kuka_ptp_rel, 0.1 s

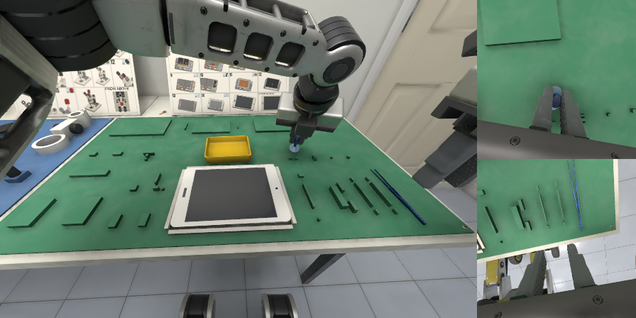R joints 127 70 -85 130 -53 111 -115, 260 -258 111, 0 0 -100, 4 -100 0, 30. L joints 120 -9 -106 79 100 -68 70, 456 -146 36, 41 -12 -90, -29 -96 0, 11. Torso joints 163. Base. Head 0 41. Camera 124 0 259, 75 0 -66, 0 -100 0

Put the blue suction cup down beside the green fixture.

L: PTP_REL {A1 -0.40, A2 0.12, A3 -0.31, A4 0.27, A5 -0.45, A6 0.36, A7 0.23}
L: GRIP(0.0)
